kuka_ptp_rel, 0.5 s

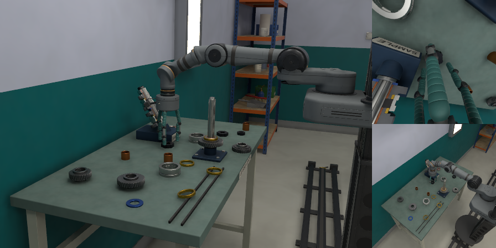R joints -10 13 81 38 -20 72 90, 723 2 34, 0 0 -100, -92 39 0, 77. Torso joints 805. Base. Camera 114 1466 516, 33 -91 -25, -94 -34 2

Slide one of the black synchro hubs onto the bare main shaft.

PTP_REL {A1 0.36, A2 -0.43, A3 1.22, A4 -1.01, A5 0.08, A6 -0.27, A7 0.16}
